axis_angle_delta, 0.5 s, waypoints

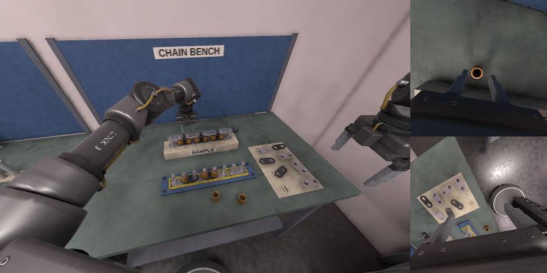R 448 -332 261, 0 0 -100, -98 -18 0, 110. L 732 246 64, 13 5 -99, 39 -92 0, 48. Base. Camera 133 17 563, 74 15 -66, 20 -98 0

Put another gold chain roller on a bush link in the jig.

left position: -0.2 0.3 -3.4; rotation: -0.77 -0.28 -0.57 0.1
base: 0.0 0.0 0.0
